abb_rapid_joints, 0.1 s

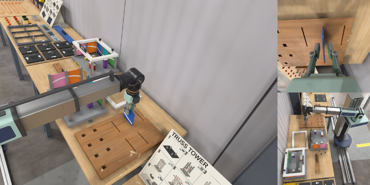R joints 103 95 179 179 0 -94 -92, -134 -794 85, 0 0 -100, -20 -98 0, 24. Torso joints 604. Base. Camera -575 -186 805, 44 -66 -61, -75 -64 15
MoveAbsJ [103.0,94.6,179.0,178.7,0.0,-94.5,-91.6], vmax, fine, tool0;
g_MoveTo 24.0;
Set_torso [603.6];
Set_base [0.0,0.0,0.0];

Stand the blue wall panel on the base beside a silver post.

MoveAbsJ [103.0,93.8,178.5,178.2,0.0,-93.6,-91.6], vmax, fine, tool0;
